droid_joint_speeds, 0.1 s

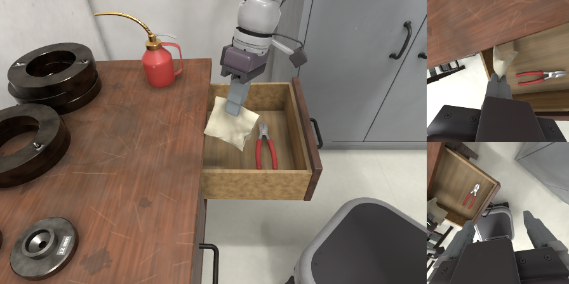R joints -11 27 11 96 0 46 11, 470 -112 831, 0 0 -100, 0 -100 0, 94. L joints -14 35 41 80 -34 33 60, 446 167 667, 0 32 -95, 27 -91 -31, 4. Torso joints 553. Camera 136 479 1046, 53 -42 -74, -67 -74 -6

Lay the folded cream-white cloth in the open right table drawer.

[0.00, 0.00, 0.00, 0.00, 0.00, 0.00, 0.00, 0.00, 0.21, 0.45, -0.03, -0.29, 0.57, -0.06, 0.26, 1.00, 0.000]
